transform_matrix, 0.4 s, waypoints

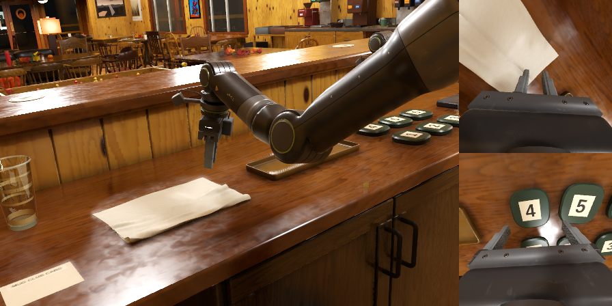R 677 -371 76, 0 0 -100, 0 -100 0, 110. L 694 277 74, 19 7 -98, 68 -73 8, 26. Camera -162 820 422, 78 -55 -31, -59 -80 -7
right matrix: 1.000 -0.001 -0.002 0.677 -0.001 -1.000 -0.001 -0.371 -0.002 0.001 -1.000 0.076; gripper: 0.110
left matrix: 0.705 0.682 0.193 0.694 0.683 -0.727 0.075 0.277 0.191 0.079 -0.978 0.074; gripper: 0.026

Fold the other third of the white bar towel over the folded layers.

right matrix: 1.000 -0.001 -0.001 0.677 -0.001 -1.000 -0.001 -0.371 -0.001 0.001 -1.000 0.076
left matrix: 0.891 0.296 0.344 0.727 0.295 -0.954 0.056 0.273 0.344 0.051 -0.937 0.065
